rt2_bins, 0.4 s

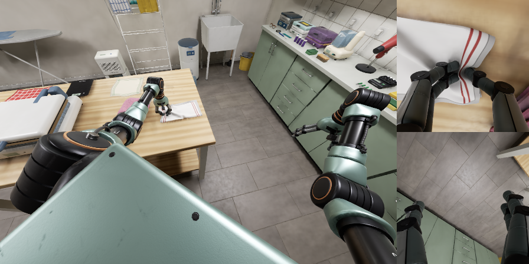R 656 -237 163, 0 0 -100, 0 100 0, 126, tips 0 -75 146, 12 74 147, -12 74 147. L 518 558 17, 0 0 -100, -77 64 0, 9, tips 0 13 145, 12 -14 146, -12 -13 146. Camera 115 38 681, 49 30 -82, 53 -85 0

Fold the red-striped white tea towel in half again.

0 128 128 128 128 128 128 0 128 128 128 128 128 128 128 128 128 131 125 128 128 128 128 255 128 127 127 128 133 128 128 132 127
